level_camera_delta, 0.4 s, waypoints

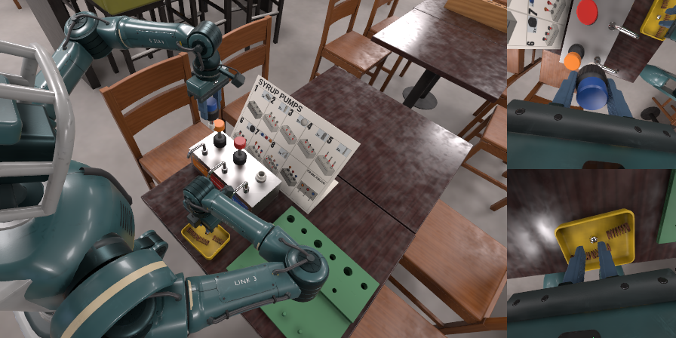R -88 788 327, 0 100 0, 76 0 -65, 21. L -82 546 576, 0 100 0, -59 0 -81, 44. Base. Camera 850, 6 82 57, 100 -7 0

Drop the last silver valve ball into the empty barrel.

R503541498500500500500 L500500500500500500490 B500500500
